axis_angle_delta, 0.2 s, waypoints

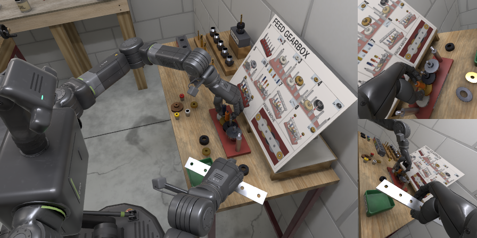R 508 -107 138, 25 28 -93, 62 69 37, 26, tips 15 25 124, 24 66 126, 7 67 125, -10 43 56, -22 42 51. L 594 171 77, 1 2 -100, -87 49 0, 27, tips 16 -26 125, 24 -68 126, 6 -67 125, -10 -40 62, -21 -39 57. Base. Camera 404 -448 782, 2 67 -74, 98 -14 -10

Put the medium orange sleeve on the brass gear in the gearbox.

right position: 0.0 0.0 0.0; gripper: 1.1; thumb: 0.3 2.5 -0.8; index: -0.1 -1.2 -0.3; middle: 0.0 -0.9 -0.3; ring: 0.0 0.0 0.0; little: 0.0 0.0 0.0
left position: 0.0 0.0 0.0; thumb: 0.0 0.0 0.0; index: 0.0 -0.1 0.0; middle: 0.0 0.0 0.0; ring: 0.0 0.0 0.3; little: 0.1 0.0 0.3
base: 0.0 0.0 0.0
